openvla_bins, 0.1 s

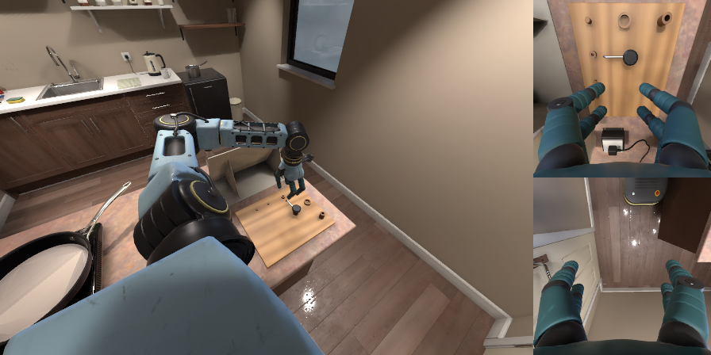R 494 250 170, 0 71 71, -53 -60 60, 112, tips 19 -66 131, 19 66 131, -19 66 131, -19 -66 131. L 80 42 656, -1 71 70, 53 60 -60, 44, tips 19 30 131, 19 -30 131, -19 -30 131, -19 30 131. Base. Head 58 45. Camera 1582, 0 -71 -71

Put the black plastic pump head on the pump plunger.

128 128 128 128 128 128 255 128 128 128 128 128 128 128 128 128 128 128 128 136 136 138 128 128 128 101 128 128 128 128 128 128 128 128 128 128 128 128 128 128 128 128 128
